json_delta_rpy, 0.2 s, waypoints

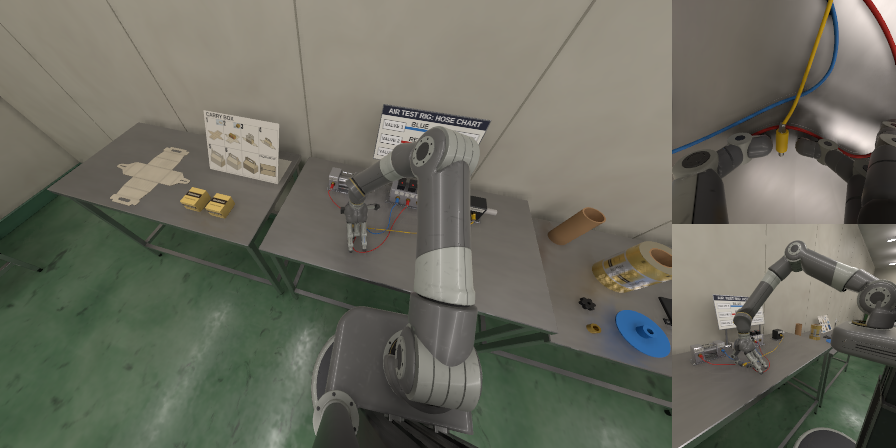R 593 199 3, 0 0 -100, -96 -28 0, 26, tips 0 -26 158, 30 123 159, 0 24 160, -30 125 157. Base. Camera 10 170 888, 55 11 -83, 19 -98 0

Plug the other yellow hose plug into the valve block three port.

{"arm": {"position": {"x": 1.9, "y": -9.3, "z": -1.1}, "rotation": {"roll": 0.0, "pitch": -0.1, "yaw": 0.0}, "thumb": {"thumb_x": 0.0, "thumb_y": 0.2, "thumb_z": -0.4}, "index": {"index_x": 0.0, "index_y": 2.2, "index_z": -2.1}, "middle": {"middle_x": 0.0, "middle_y": 0.5, "middle_z": 0.4}, "ring": {"ring_x": 0.0, "ring_y": -0.1, "ring_z": 0.1}}, "base": {"forward": 0.2, "left": 0.0, "turn_left": 0.0}}
